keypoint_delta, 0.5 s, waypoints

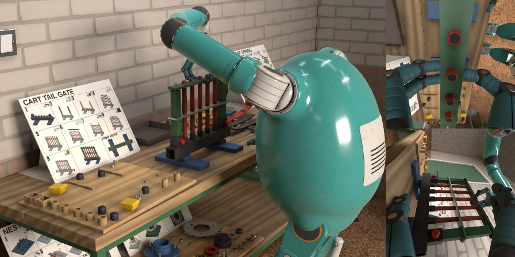R 231 562 1999, -75 -21 -62, 28 -96 -2, 126, tips 0 -75 146, 12 74 147, -12 74 147. L 20 397 1971, 1 100 1, 82 0 -58, 28, tips 0 24 130, 12 -20 130, -12 -20 130. Base. Camera 1523, 0 28 96, 100 1 0

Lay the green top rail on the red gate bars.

R500500500t500500500i500500500m500500500 L500502501488501508513501491t500481489i500515493m500514493 B500500500
